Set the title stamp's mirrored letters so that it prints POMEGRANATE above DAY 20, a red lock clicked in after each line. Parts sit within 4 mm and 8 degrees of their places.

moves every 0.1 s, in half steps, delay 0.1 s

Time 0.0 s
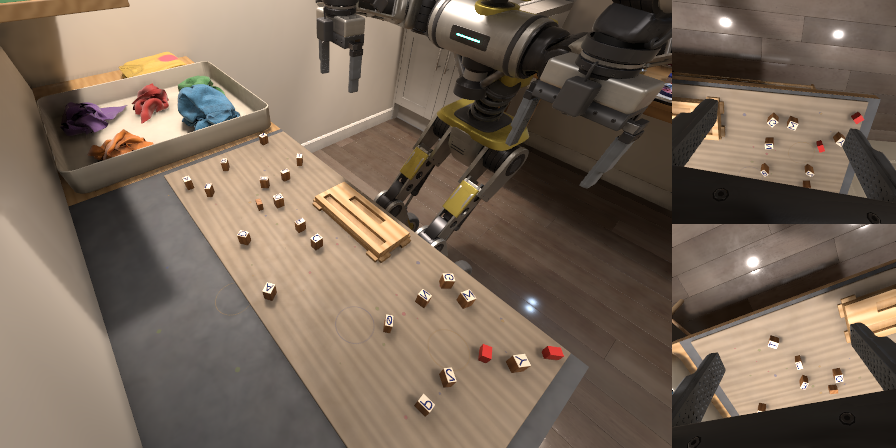C546 R503571427500600500552500414110e500541495 L579566343500600500552500414110e648520362

hold
B501500503
B503500510
B506500520
B508500531
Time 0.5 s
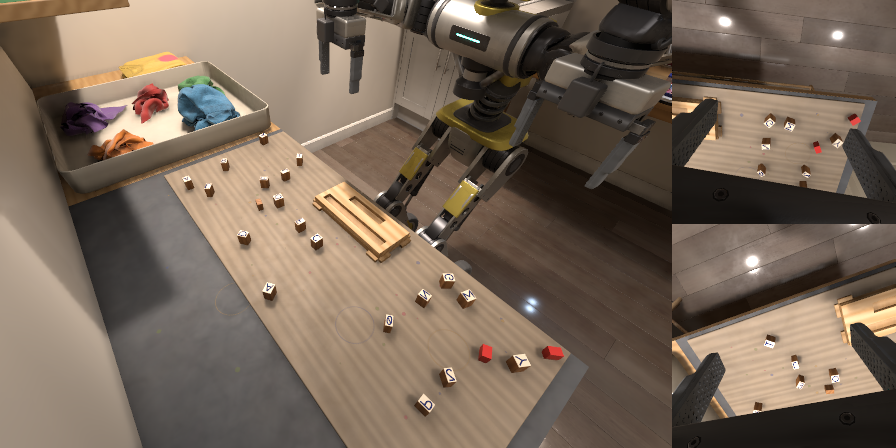C546 R503571424500600500553500415110e499541493 L581566342500600500553500415110e649520363

R501500498 L501500498 B511500541
R501500498 L503500500 B514501549
B516501557
B517501563
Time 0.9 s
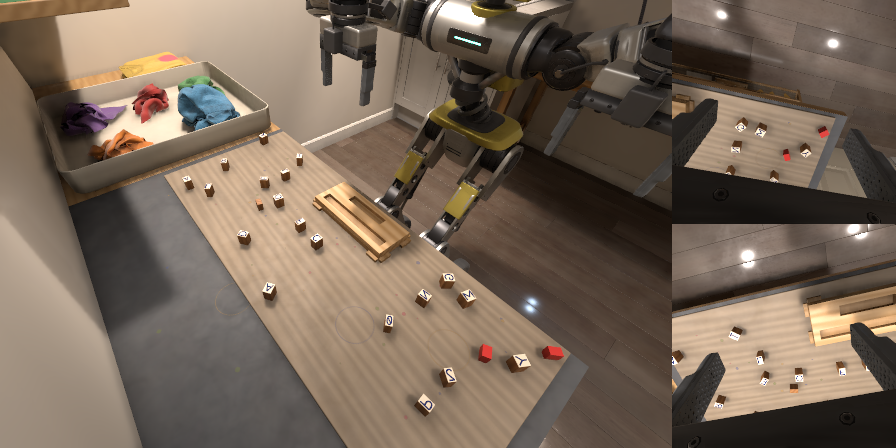C546 R507571408500600500564500423110e494541477 L595566337500600500564500423110e659520366

R501500498 B519501569
B520501573
L501500498 B521502577
B522502578
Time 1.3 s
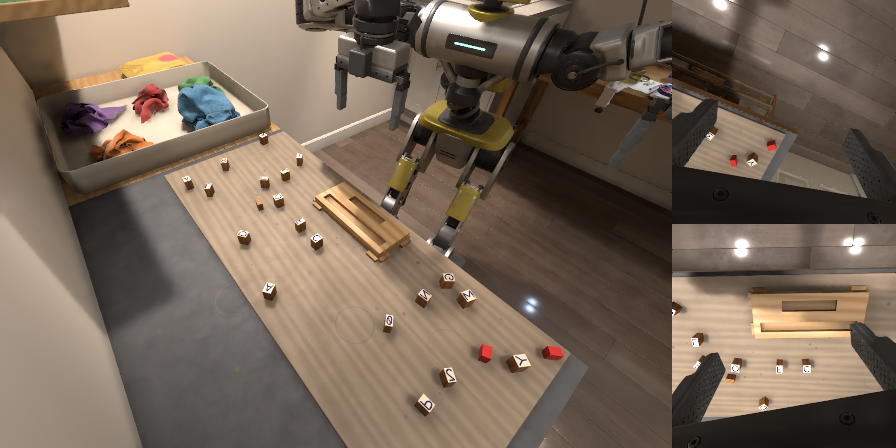C546 R517571382500600500579500439110e490540449 L619566332500600500579500439110e674520374

B522502579
R500500500 B521501578
B520501575
B520501571
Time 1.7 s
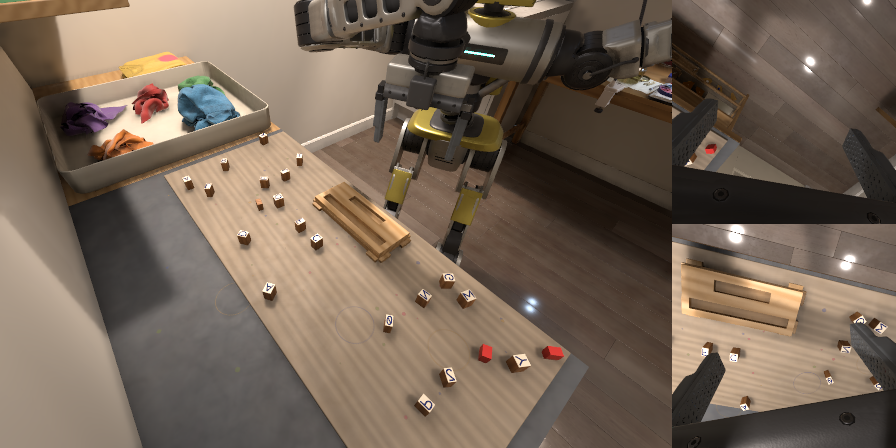C546 R535571357500600500591500460110e493540415 L646566333500600500591500460110e690521387

B519501566
B516501560
B514501552
B512501544
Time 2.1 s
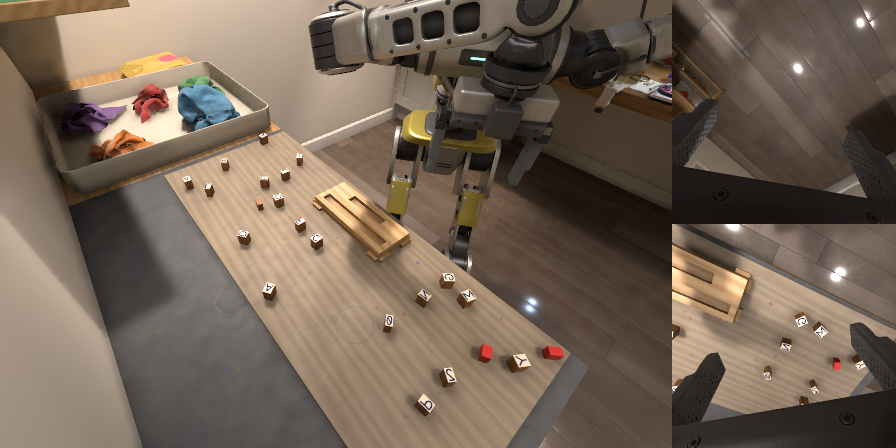C546 R554571341500600500598500478110e502540388 L667566339500600500598500478110e700521400

R497500500 L498500499 B510500535
B507500526
L497500500 B504500516
R499500502 L498500499 B502500505
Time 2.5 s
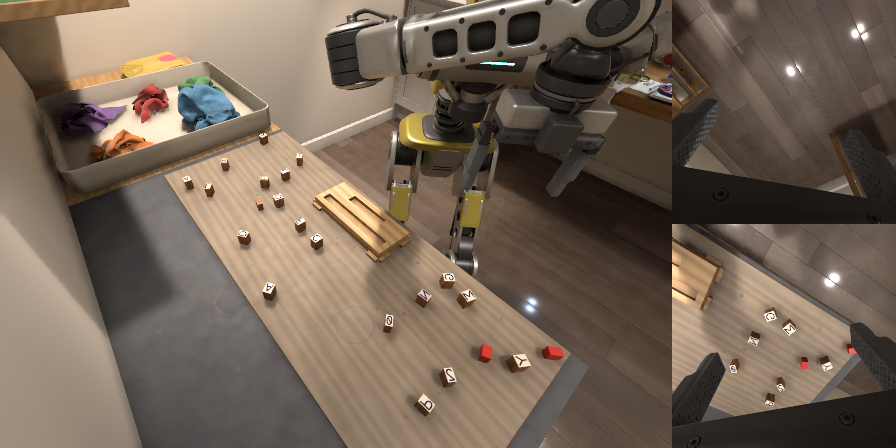C546 R564571334500600500599500488110e508540374 L677566343500600500599500488110e704520409

L498500499 B502500494
B505500482
B509500471
R498502499 L498500499 B513500461
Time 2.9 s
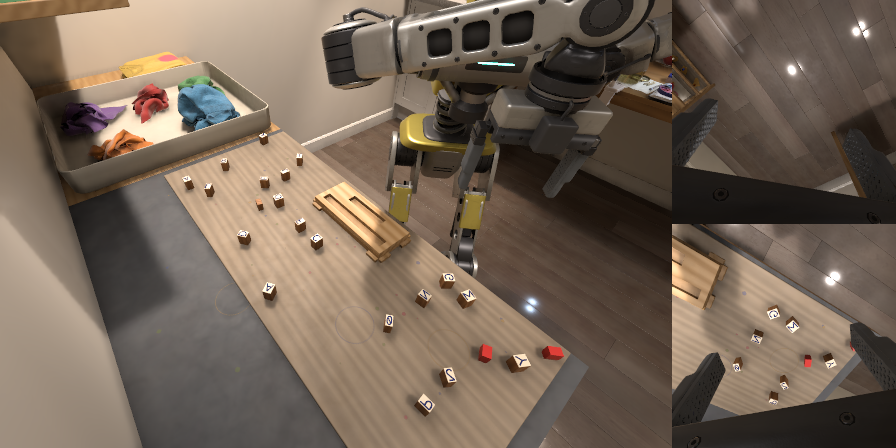C546 R560571334500600500599500485110e507541374 L673566339500600500599500485110e703520406

L497500497 B516499451
R497500500 B519499443
B521499436
B522499430
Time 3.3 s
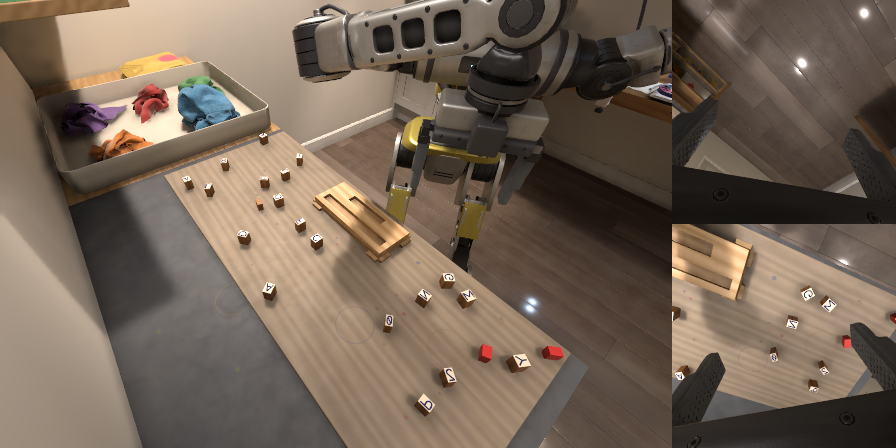C546 R541571332500600500595500469110e496541380 L653566319500600500595500470110e694520383

B523498426
B525498423
L497500500 B525498423
B524498424
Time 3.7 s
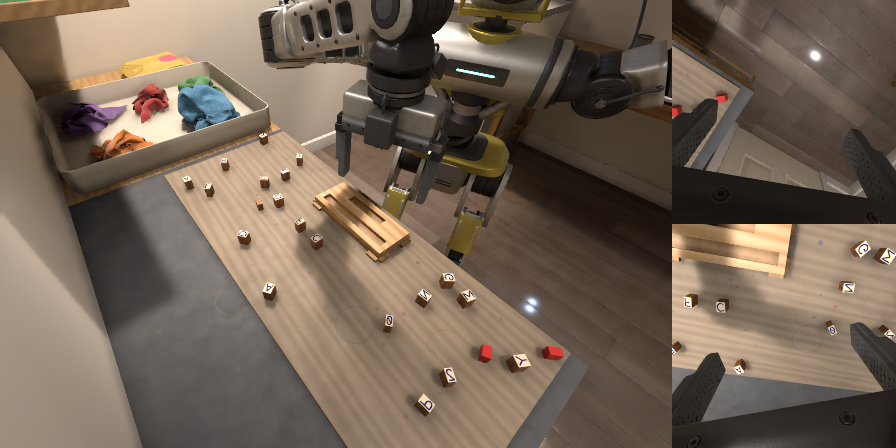C546 R513571336500600500586500448110e480541393 L619566297500600500586500449110e675520351

B523498427
B522499431
B520499437
L503500500 B517499445
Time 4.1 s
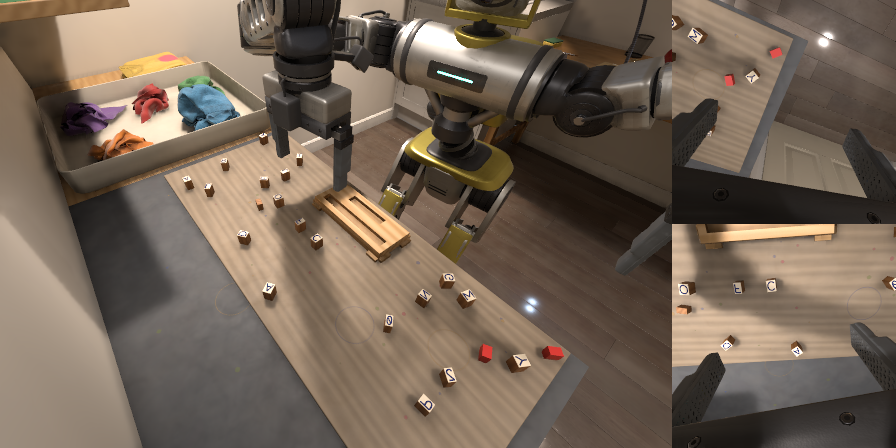C546 R488571345500600500572500431110e469541408 L583566285500600500572500431110e648520324

B515499453
B512500463
B508500474
R501500498 L503500500 B504500485
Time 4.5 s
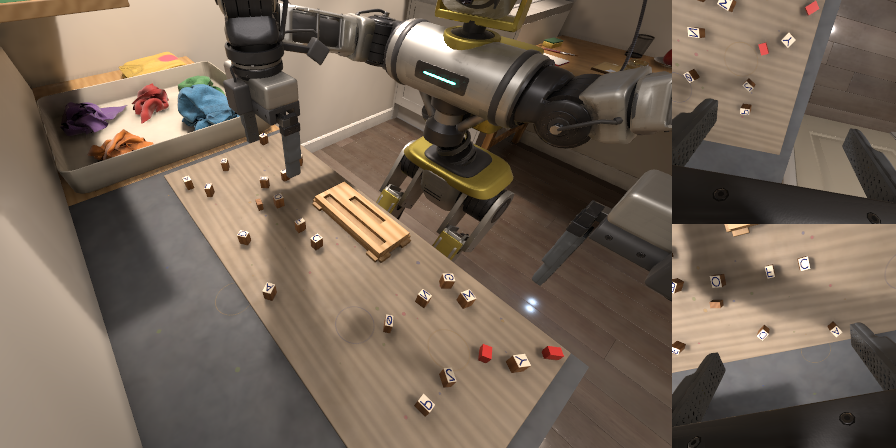C546 R474571354500600500562500422110e463541420 L561566281500600500563500422110e628520310

L504500501
R501500498
hold
hold
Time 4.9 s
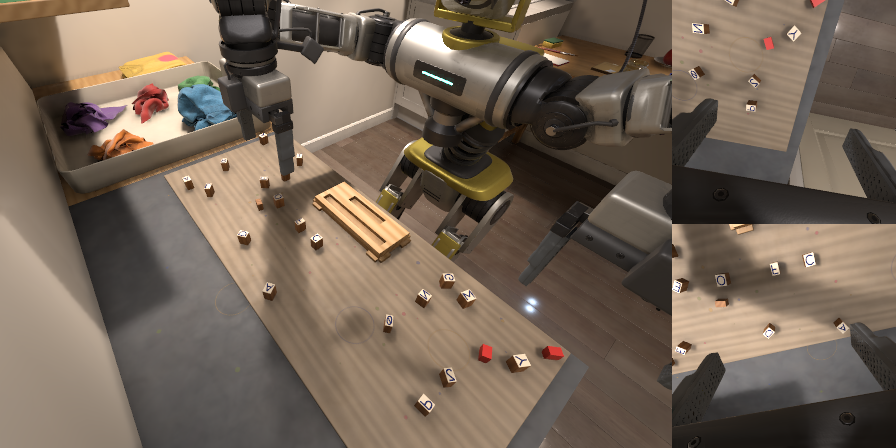C546 R473571355500600500561500421110e462541422 L559566281500600500561500421110e625520308

hold
hold
L504500498
L508502494500496500500
L513504490500492503500
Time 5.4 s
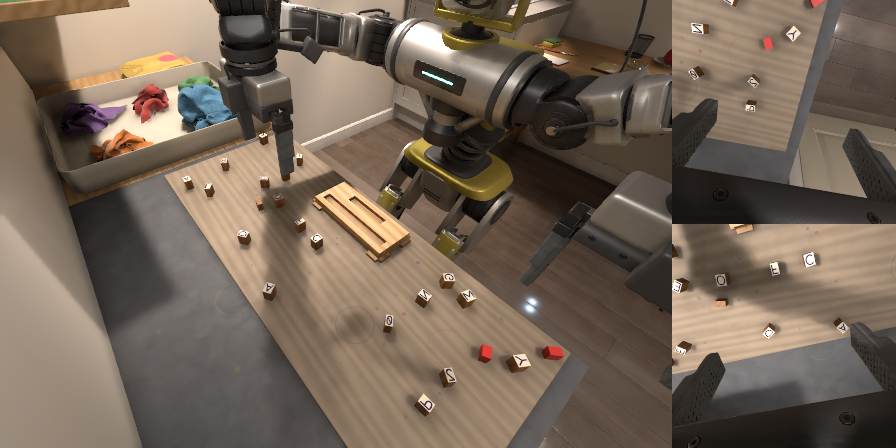C546 R473571355500600500561500421110e462541422 L559566280500600500562500421110e625520308

L520506486502490504500e519510503
L527508484502490504500
L532510480502488504500e526518506
L535516480503484505500
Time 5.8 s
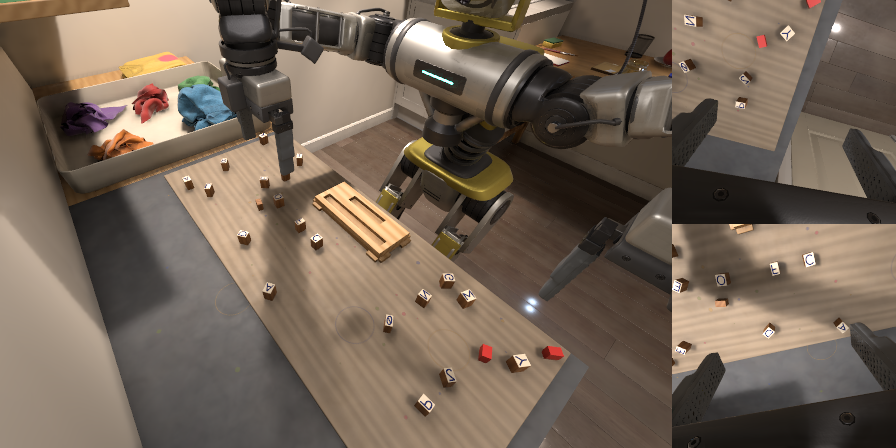C546 R473571355500600500561500421110e462540422 L564567277497600501567503426110e629523308

L537520479503484505500e530528505
L537526479505484507500e530530505
L535532480506482508500
L533538483506484508500e528544500
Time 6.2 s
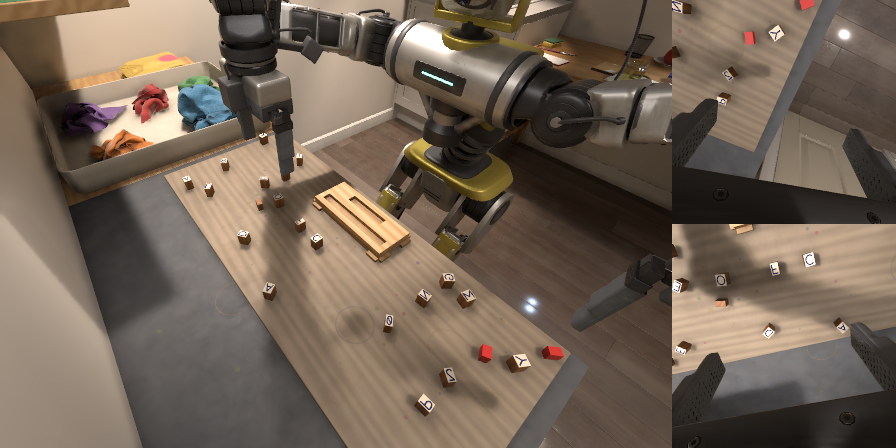C546 R473571355500600500561500421110e462541422 L572573272491600504576509435110e636529309

L527544486509486508500
L516550490510486506500
L506554492510488506500e509556492
L497556497510492506500e503562487
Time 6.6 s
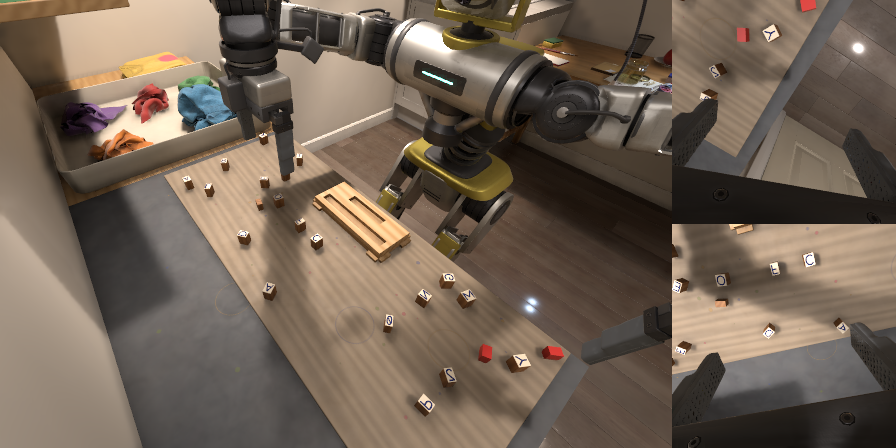C546 R473571355500600500561500421110e462541422 L577583269485598510582518445110e641540308

L486558501512496505500e496560483
L473556504512500505500e486554483
L462554507510502503500
Re503502500 L454548511507504501500e471548478
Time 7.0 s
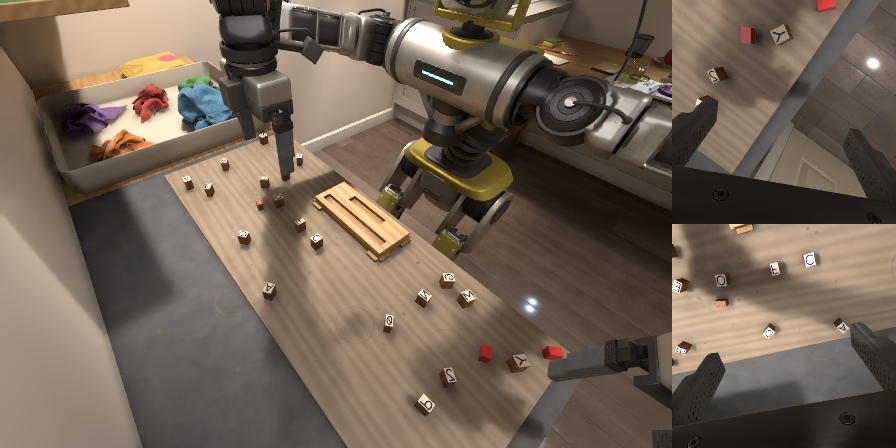C546 R473572355500600500561500421110e462541422 L573595270480596518582526449110e640553305

L446540512504508501500
L436534514503510500500e455530473
L437532515500512497500e454518474
L437518512497512497500e453510476
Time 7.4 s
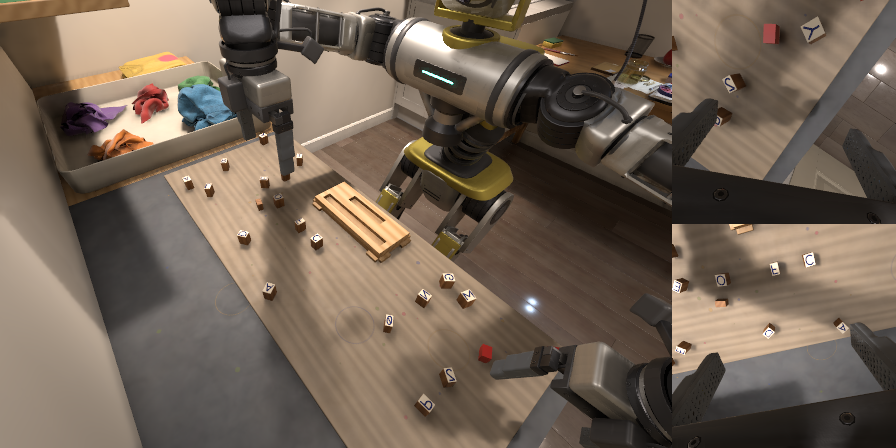C546 R473571355500600500561500421110e462541422 L560604273482596522579528445110e631562300

L439512514495512496500e448506477
L441506511492514494500e447498479
L447502510490514494500e450490481
L452496507488512492500e453488484
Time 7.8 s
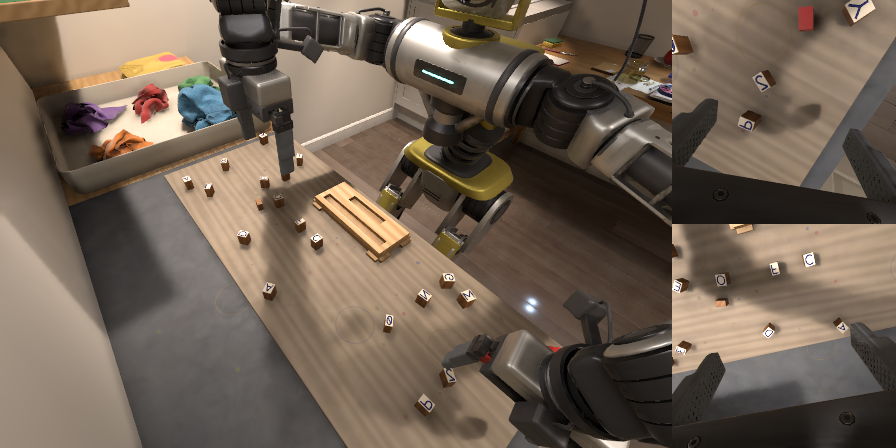C546 R473571355500600500561500421110e462540422 L547606276488597520574522436110e620563295

L458492504488510492500e456482487
L462490502487510494500
L466488500487510494500e465480492
L474490499488508492500e470476493
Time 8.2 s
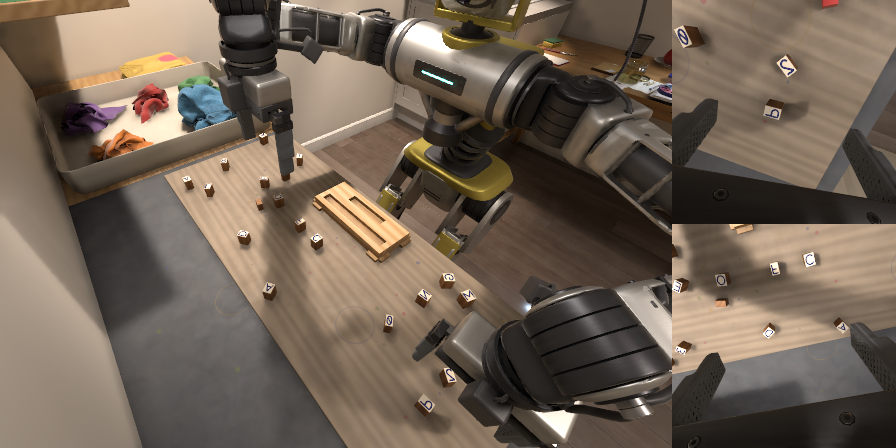C546 R473571355500600500561500421110e462541422 L538605277495599511569511428110e610560292

L479488498487506494500
Re501500498 L483490499490504497500e481482497
L487490497493502496500
L493492496494502498500
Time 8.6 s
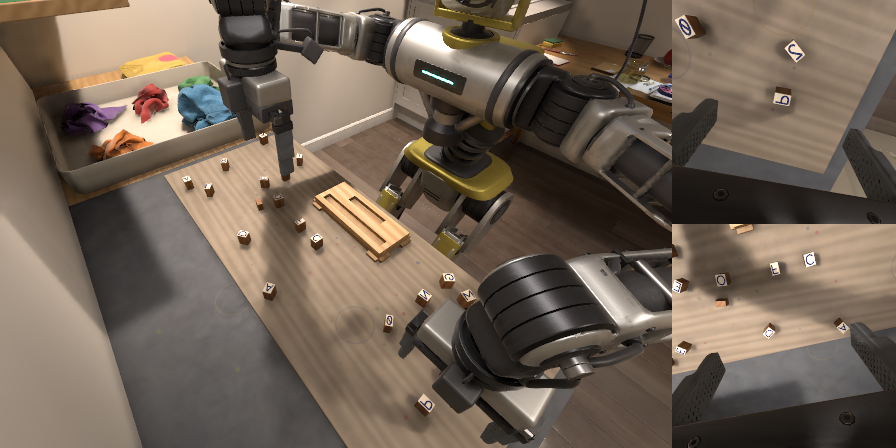C546 R473571355500600500561500421110e462541422 L533602276499600502566502425110e604556291

L496496499
hold
hold
hold
R498506506500508500500 L500512500498498499478
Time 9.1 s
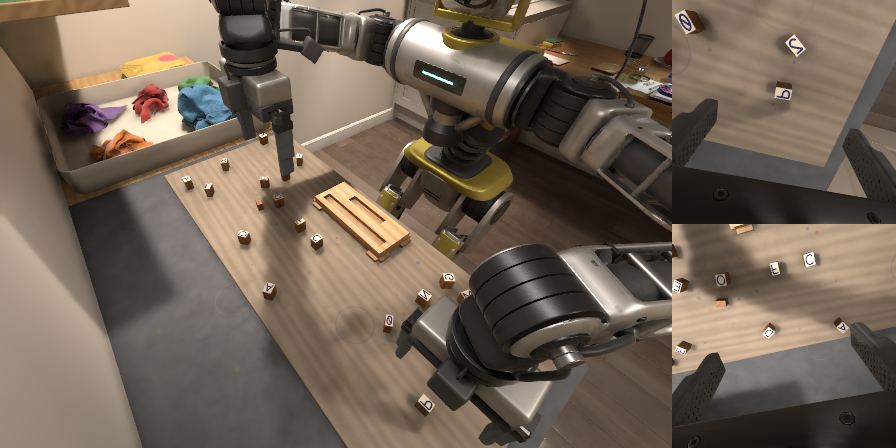C546 R473571355500600500561500421110e462541422 L532601276500600500566500425110e603555291

R494512513500516500495e492496519 L499528502498498499460e500500500
R491518523500524500500e488488532 L497544503500496500460
R488520529500530500489e488486539 L500550503502494501460
R487522531500534500500e488488542 L500546503500494500500
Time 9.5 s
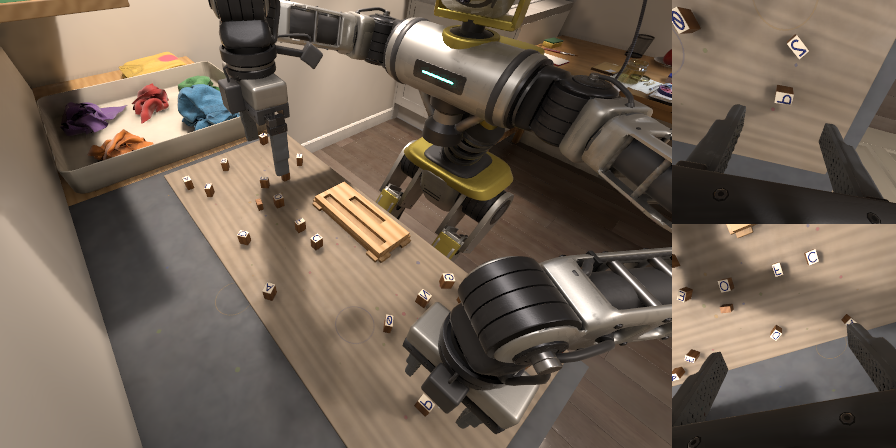C546 R472574358500600500552500415105e461540426 L532607276500600500567500426066e603555291

R486522532500534500489e491488542 L499534502500496500500
R487524534500534500500 L499516502
R486522532500534500488 L500504500
R486522532500534500500
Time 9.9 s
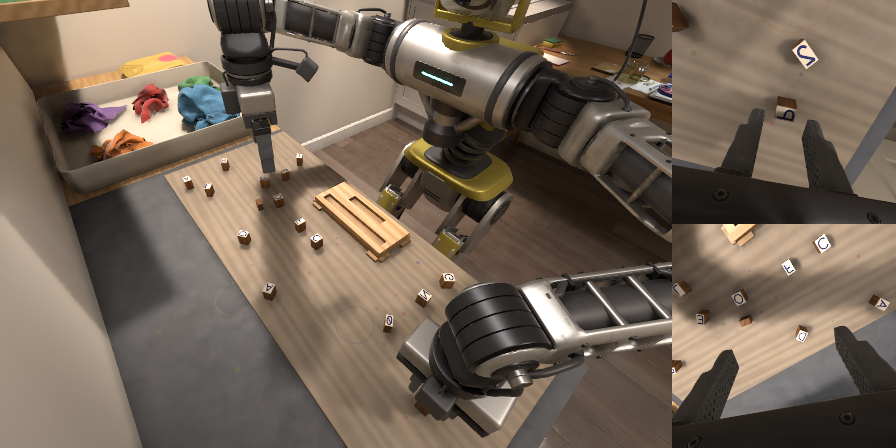C546 R469579365500600500528500404084e458538435 L532615277500600500569500428035e603558291

R487522531500534500488
R486522532501532498500
R484522534501532498488
R484522534500534500500
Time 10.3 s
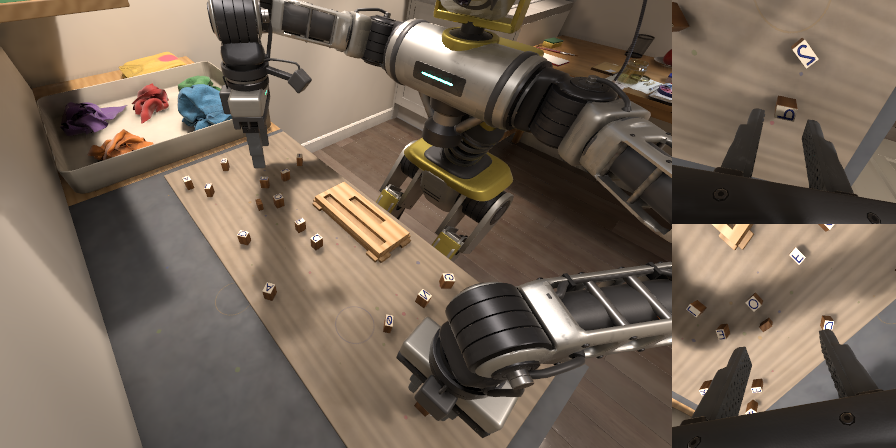C546 R466584372500600500503500400060e456540442 L532614276500600500569500428035e603558291

R486520532500534500492
R486520532500534500500e497502537
R483520533500534500494
R483516533500534500500
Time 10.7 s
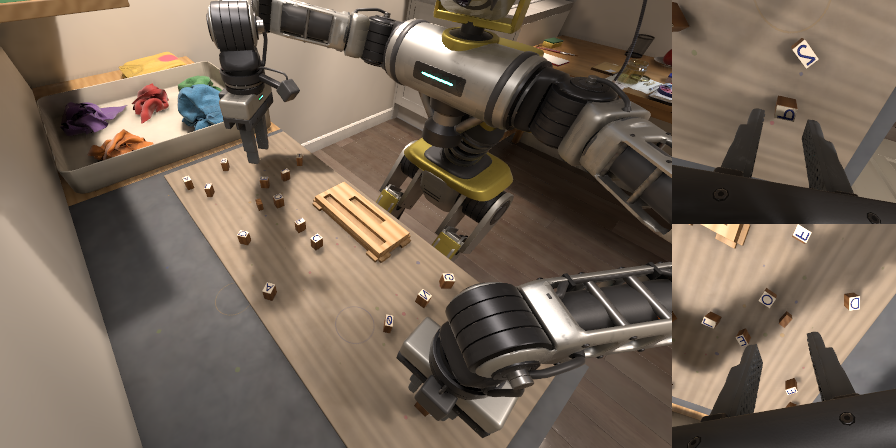C546 R463588379500600500477500403040e455542451 L532614276500600500569500428035e603558291

R484516534500534500500
R484518534500534500500
R482518534500532500500
R482516534500532500500
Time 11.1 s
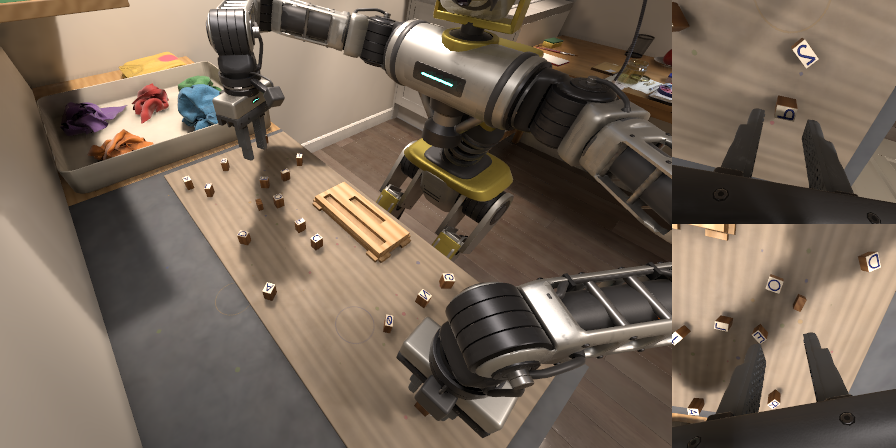C546 R459592387500600500452500412035e455544459 L532614276500600500569500428035e603558291

R484516534500534500500
R484516534500534500500
R483516535500534500500
R483516535500534500500
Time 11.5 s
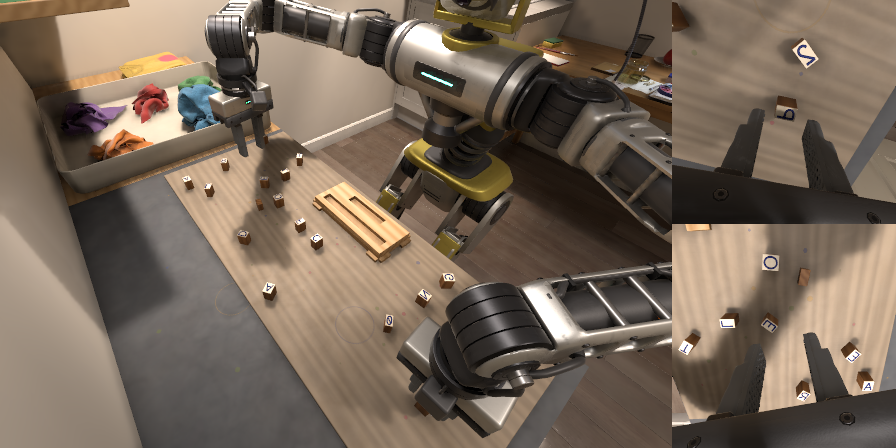C546 R456596394500600500431500427035e455546467 L532614276500600500569500428035e603558291

R483516533500532500500
R485512527500526500500
R492508519501518498500
R497506510501510498500
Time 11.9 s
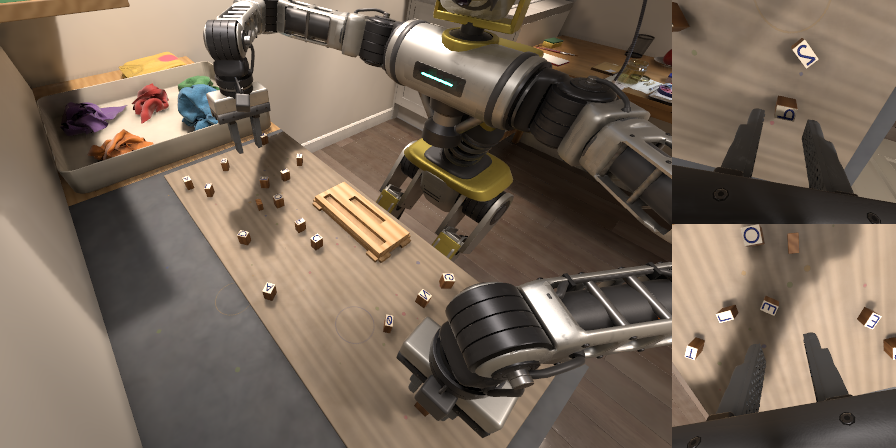C546 R452599401500600499416500446035e457548474 L532614277500600500569500428035e603558291

hold
hold
hold
L503512500
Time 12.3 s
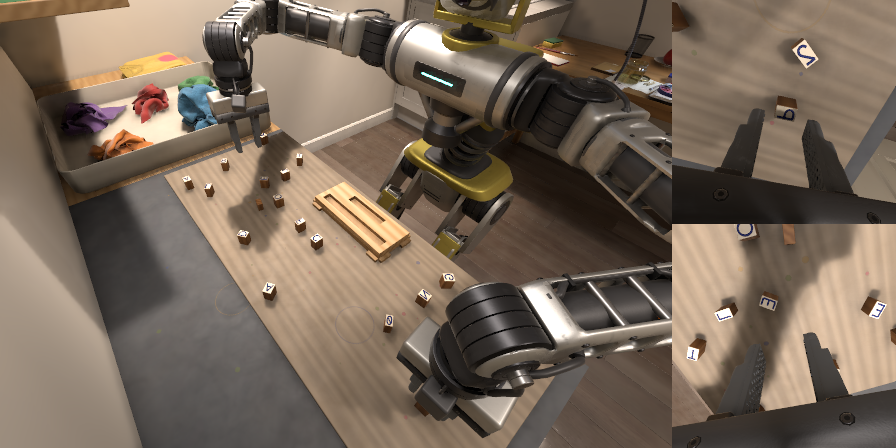C546 R452600403501600500414500450035e457549475 L532614276500600500569500428035e603558291

L503526500
L501532498
L501530498499500502500
L500522500
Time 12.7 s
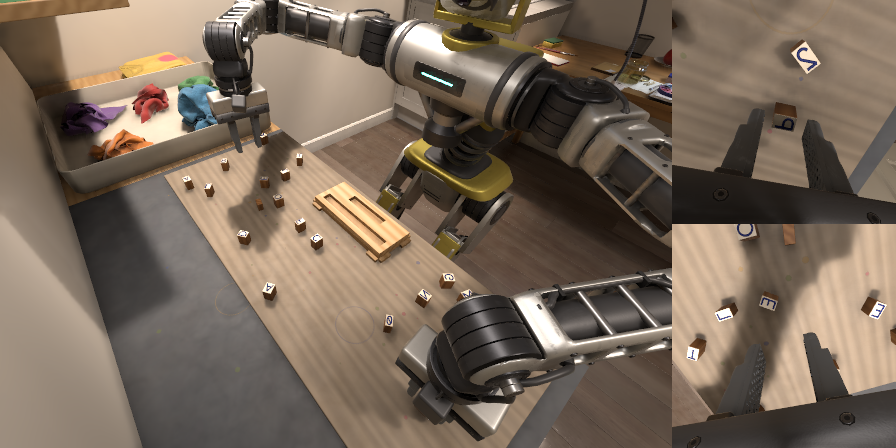C546 R452600403501600500414500449035e457549475 L532620276500600500569500428035e603560291

L500514500
L500508500
hold
hold
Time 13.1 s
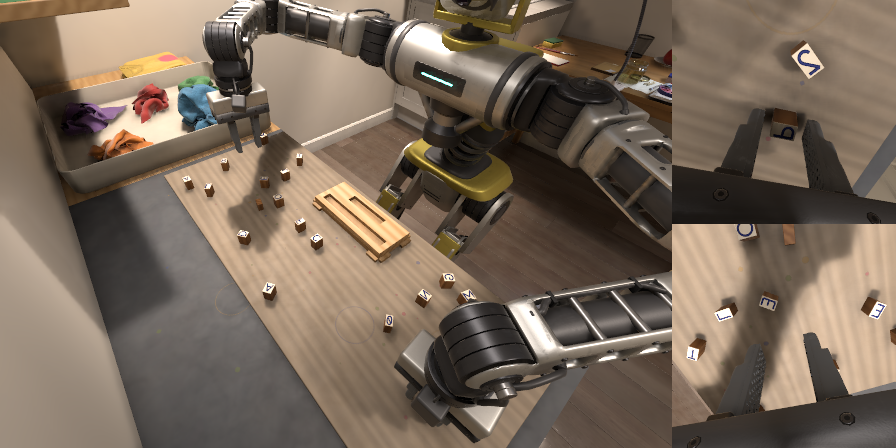C546 R452600403501600500414500449035e457549475 L533622276500600500569500428035e603561291

L500500500500500500465
hold
hold
hold
hold
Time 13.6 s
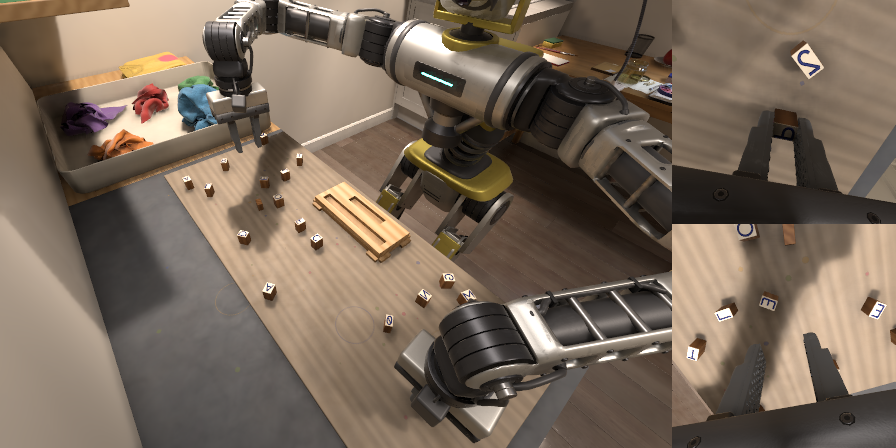C546 R452600403501600500414500449035e457549475 L533623276500600500569500428019e603561291

hold
L500486500
L500472500
L500458500e498480499
L499448504500502500500
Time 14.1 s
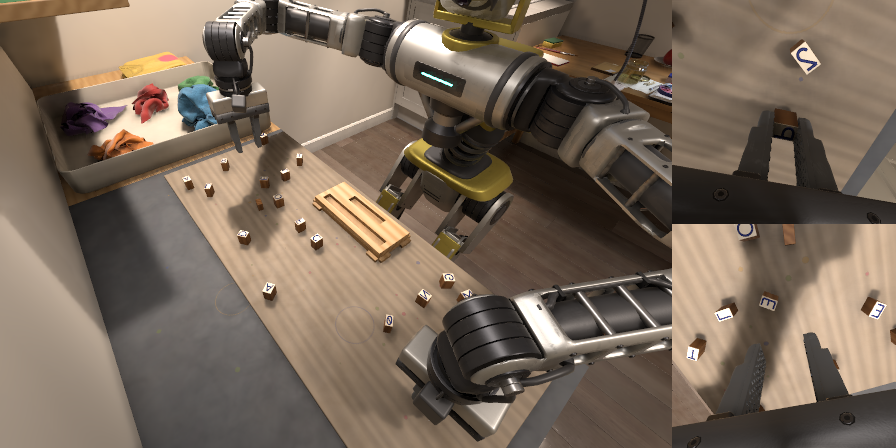C546 R452600403501600500414500449035e457549475 L533618276500600500569500428019e603560291

L492446522500510500500
L485454542500518500500
L480470561500528497500
L475484573500534497500
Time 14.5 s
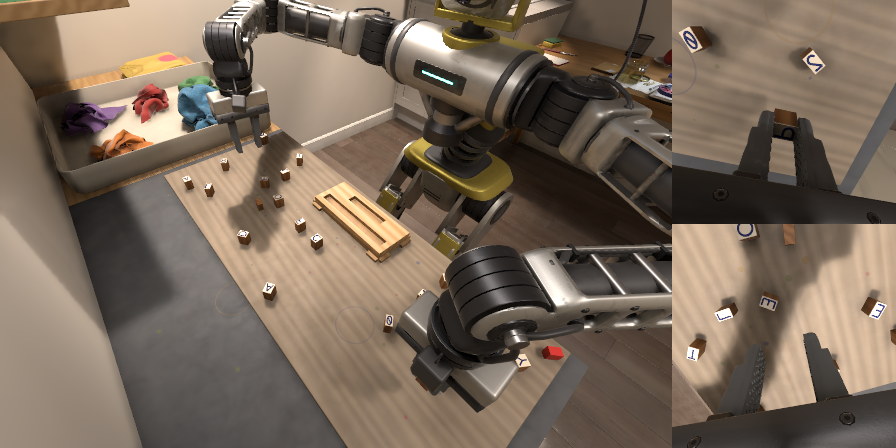C546 R452600403501600500414500449035e457548475 L530608283499600500562500421019e603556291

L474494577500534500500
L474498577502534501500
L474502577502534501500e469494500
L472502579500536500500
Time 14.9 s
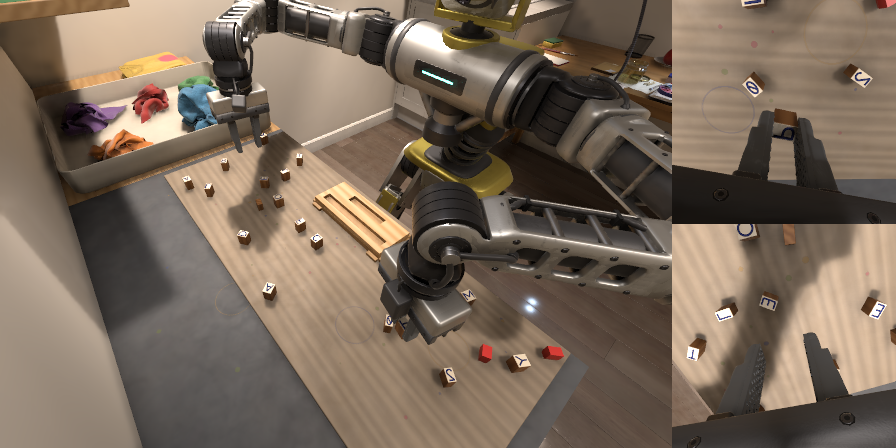C546 R452600403501600500414500449035e457548475 L525606300500600499539500408019e597556291

L474500580501536498500
L474500577501534498500
L474500577500534500500
L474500577500534500500
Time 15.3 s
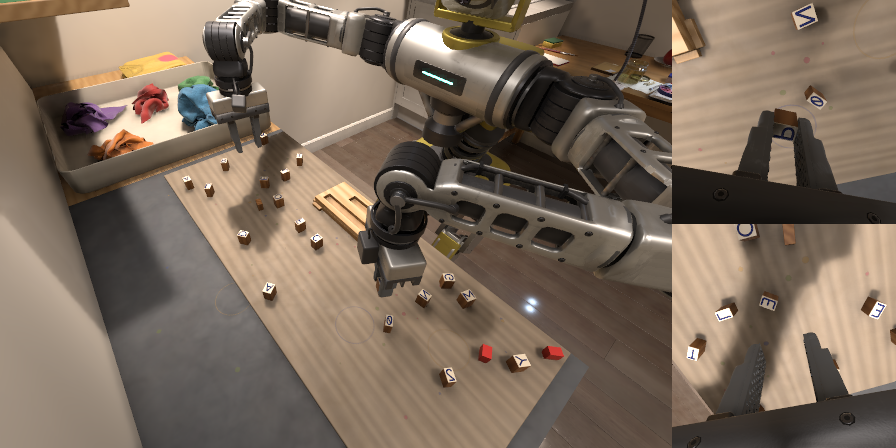C546 R452600403501600500414500449035e457548475 L519607317500600499513499401019e588555291

L475500579500534500500e444496510
L475500579502536501500
L474500577502536501500
L472502579500534500500
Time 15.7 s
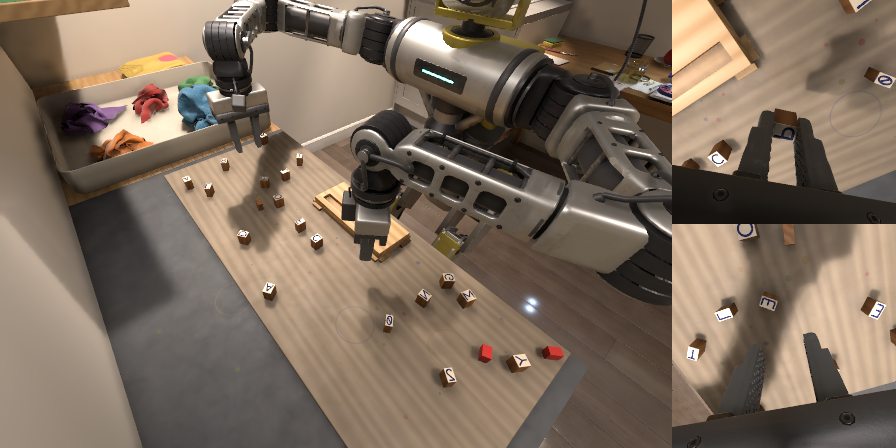C546 R452600403501600500414500449035e457548475 L514606335500600499486499401019e575554294

L472500579500534500500e431492528
L474500577501534498500
L475500576500534500500
L474502577502536501500
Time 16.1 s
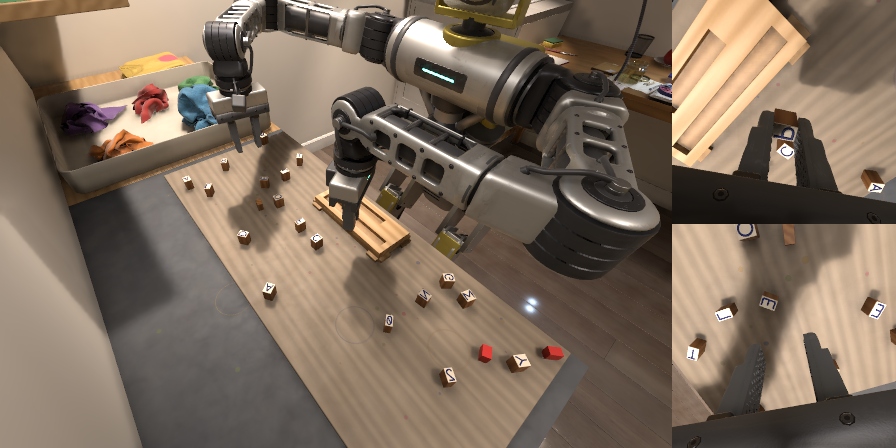C546 R452600403501600500414500449035e457548475 L508607352501600499460500408019e560554300

L472500576502536501500
L474500577500534500500
L474502577500534500500
L474506577500534500500
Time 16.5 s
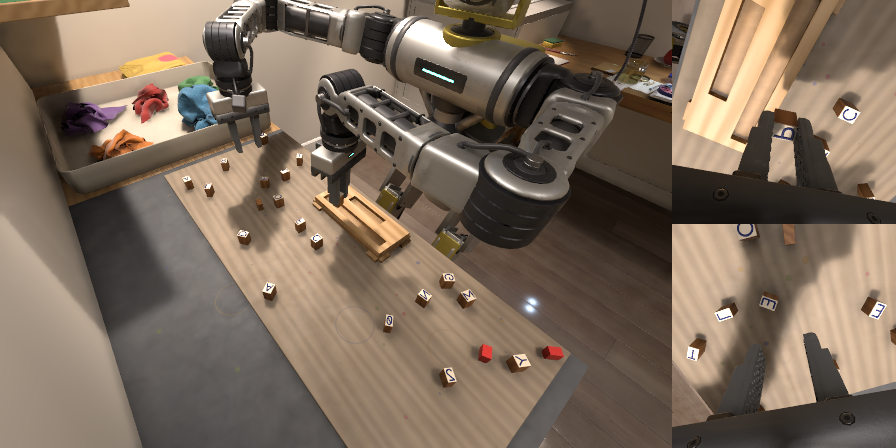C546 R452600403501600500414500449035e457548475 L502607369500600499437500422019e546554310

L476520569502530501500e456504549
L481534557502524501500
L488536532500514500500
L497530510500506500500
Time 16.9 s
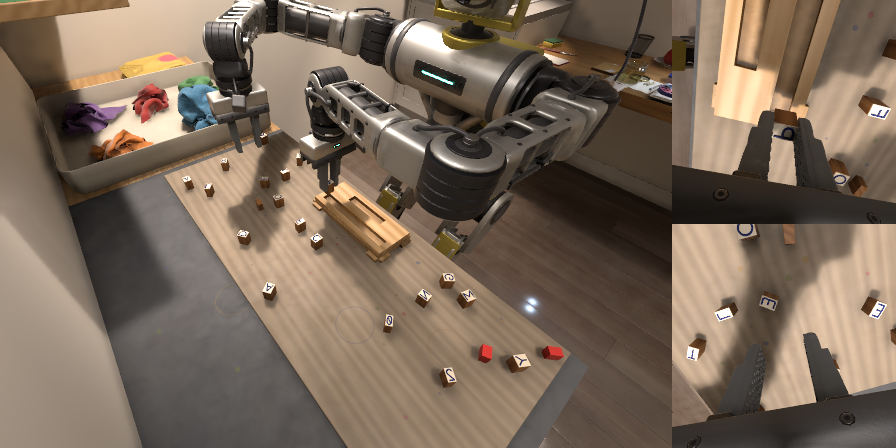C546 R452600403501600500414500449035e457548475 L498612383500600500422500437019e536556321

R500500500 L500516500
hold
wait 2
L501502498
L503506500502498501500
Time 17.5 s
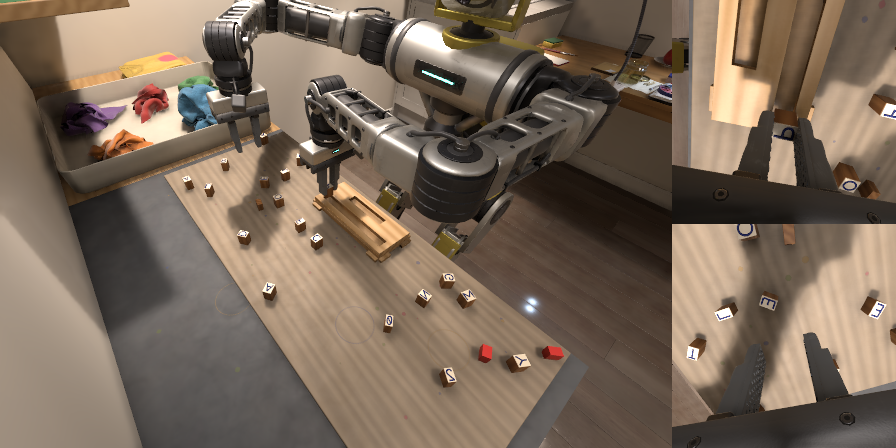C546 R452600403501600500414500449035e457548475 L497615384500600500422500438019e535558322

L503506500
L501506498500500500500
L501506498
L500506500
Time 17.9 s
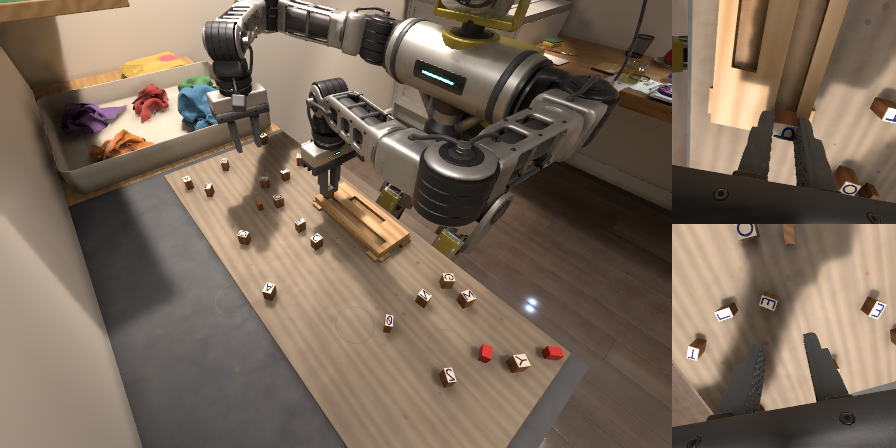C546 R452600403501600500414500449035e457548475 L498616383500600500422500437019e535559322

L502506501
L502508501
L500508500
L500506500
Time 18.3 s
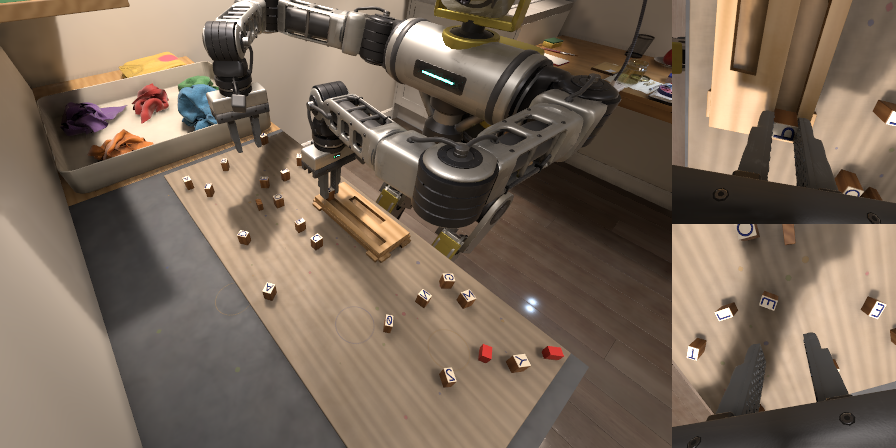C546 R452600403501600500414500449035e457548475 L498618383500600500422500437019e535559322

L500504500
L500504500
hold
hold
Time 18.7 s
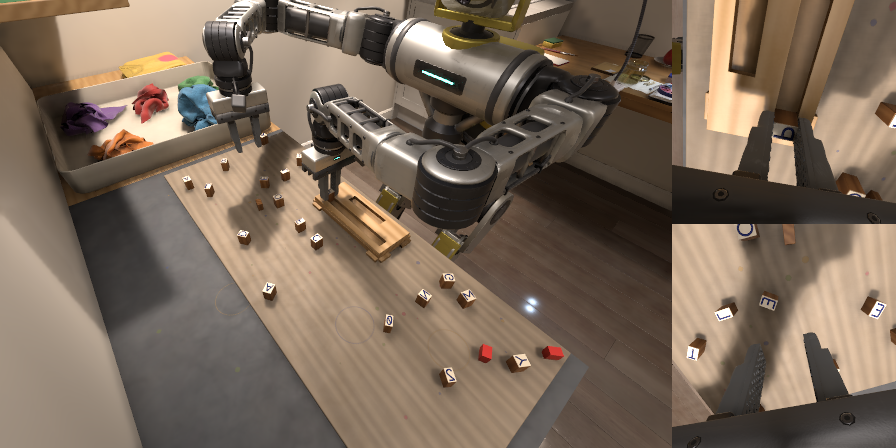C546 R452600403501600500414500449035e457548475 L498619383500600500422500437019e535560322

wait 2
L499500502
L496500502
hold
L499500502
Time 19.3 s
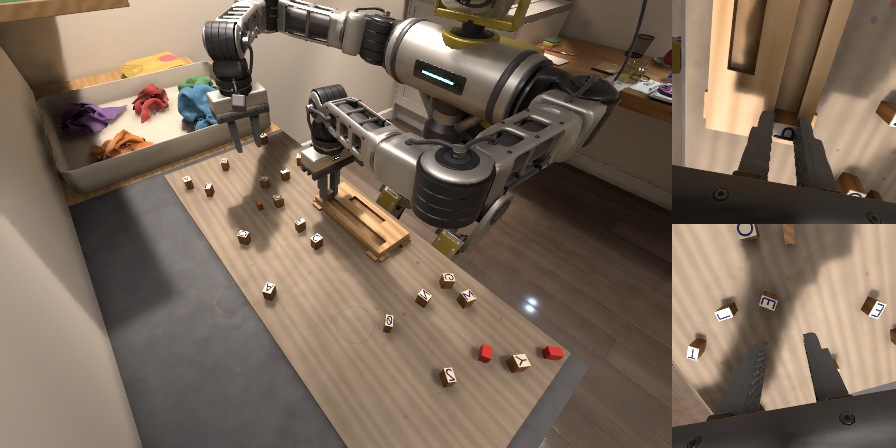C546 R452600403501600500414500449035e457548475 L498619384500600500422500437019e535560322

hold
L499500502
L499500502
hold
L499500502
hold
L499500502
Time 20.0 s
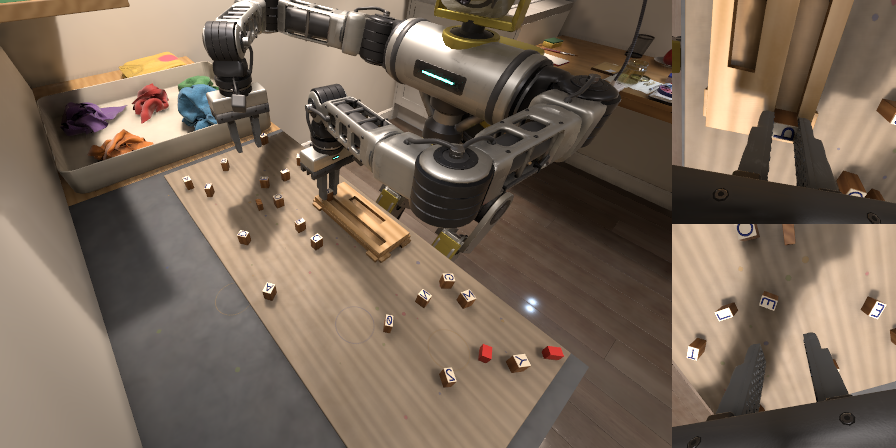C546 R452600403501600500414500449035e457548475 L497619384500600500422500437019e535560322

L499500502
hold
L497500503
hold
L500500500
hold
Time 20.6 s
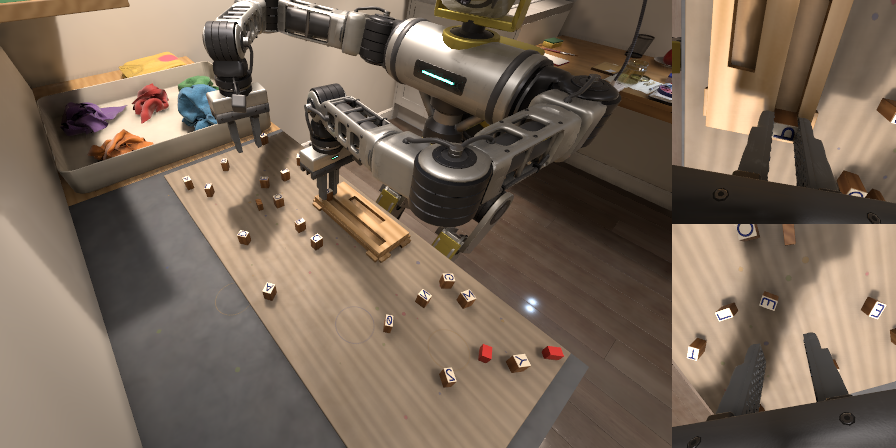C546 R452600403501600500414500449035e457548475 L497619384500600500422500437019e535560323

hold
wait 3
L500500500500500500515
L500498500500500500508
L502486501
